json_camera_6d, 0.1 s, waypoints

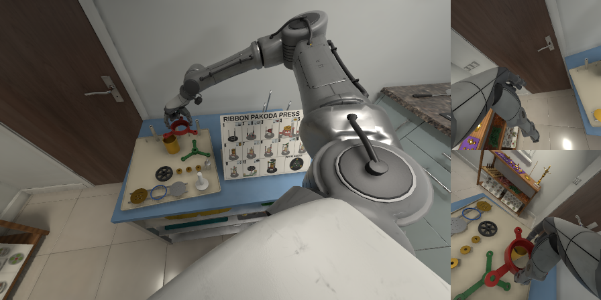R -210 -113 686, -1 63 78, -99 13 -11, 54, tips 11 3 134, 16 97 136, 7 49 68, -11 46 60. L -559 -23 247, 0 64 77, 57 63 -52, 104, tips 9 10 133, 25 -112 135, 7 -113 135, -11 -113 131. Base. Head -35 50. Camera 642, 0 -63 -77
{"right": {"position": [-0.210, -0.113, 0.686], "rotation": [0.169, 0.769, -0.616, -0.985, 0.126, -0.114], "gripper": 0.054, "thumb": [0.011, 0.003, 0.134], "index": [0.016, 0.097, 0.136], "middle": [0.007, 0.049, 0.068], "ring": [-0.011, 0.046, 0.060]}, "left": {"position": [-0.559, -0.023, 0.247], "rotation": [0.819, -0.444, 0.364, 0.574, 0.632, -0.521], "gripper": 0.104, "thumb": [0.009, 0.010, 0.133], "index": [0.025, -0.112, 0.135], "middle": [0.007, -0.113, 0.135], "ring": [-0.011, -0.113, 0.131]}, "base": [0.000, 0.000, 0.000], "head": [-0.611, 0.879]}

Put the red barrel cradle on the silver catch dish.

{"right": {"position": [-0.093, -0.161, 0.693], "rotation": [0.182, 0.759, -0.625, -0.983, 0.138, -0.119], "gripper": 0.038, "thumb": [0.011, 0.022, 0.134], "index": [0.017, 0.078, 0.135], "middle": [0.007, 0.049, 0.068], "ring": [-0.011, 0.045, 0.061]}, "left": {"position": [-0.560, -0.023, 0.247], "rotation": [0.819, -0.443, 0.366, 0.574, 0.633, -0.520], "gripper": 0.104, "thumb": [0.009, 0.010, 0.133], "index": [0.025, -0.112, 0.135], "middle": [0.007, -0.113, 0.135], "ring": [-0.011, -0.113, 0.131]}, "base": [0.000, 0.000, 0.001], "head": [-0.595, 0.874]}
